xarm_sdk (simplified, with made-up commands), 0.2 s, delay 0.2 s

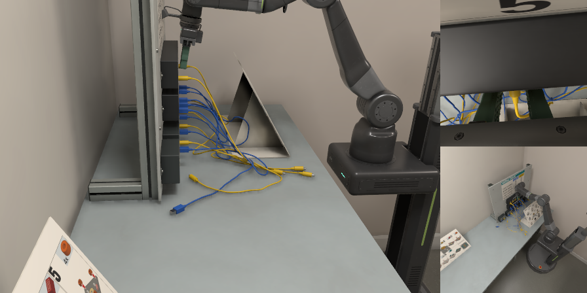R 701 -96 286, 17 0 -99, 0 -100 0, 26. Base. Camera 714 1318 613, -9 -91 -40, -100 9 2
arm.set_servo_cartesian([701.3, -96.1, 285.7, 180.0, -9.9, -0.1])
arm.set_gripper_position(205)
base.move(0.0, 0.0, 0.0)

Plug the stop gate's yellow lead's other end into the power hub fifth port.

arm.set_servo_cartesian([677.0, -78.3, 319.4, 179.9, -11.3, -2.6])
base.move(0.1, 0.0, 0.0)
